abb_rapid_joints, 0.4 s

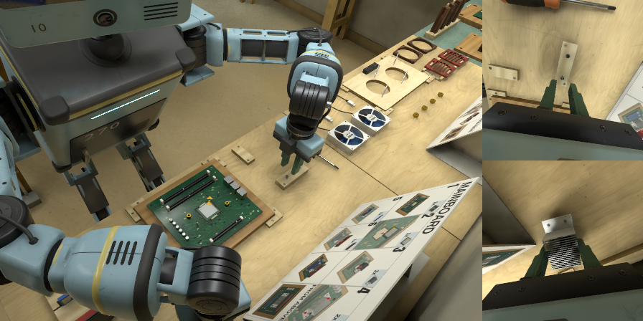R joints 130 16 -97 61 -80 90 -119, 640 -122 55, 0 0 -100, -27 -96 0, 54. L joints 124 54 -81 113 95 -100 -30, 475 260 72, 0 0 -100, 100 1 0, 24. Torso joints 340. Base. Camera 779 -249 721, -45 49 -75, 66 74 8
T_ROB_R: MoveAbsJ [130.4,16.2,-97.0,61.4,-80.4,90.0,-119.5], vmax, fine, tool0;
T_ROB_R: g_MoveTo 53.5;
T_ROB_L: MoveAbsJ [123.8,54.1,-80.5,112.8,95.4,-99.8,-30.0], vmax, fine, tool0;
T_ROB_L: g_MoveTo 24.5;
Set_torso [339.8];
Set_base [0.0,0.0,0.0];

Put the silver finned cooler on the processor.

T_ROB_R: MoveAbsJ [134.7,16.6,-95.2,65.2,-78.1,93.8,-109.3], vmax, fine, tool0;
T_ROB_R: g_MoveTo 43.5;
T_ROB_L: g_MoveTo 34.5;
Set_base [0.1,0.0,0.0];
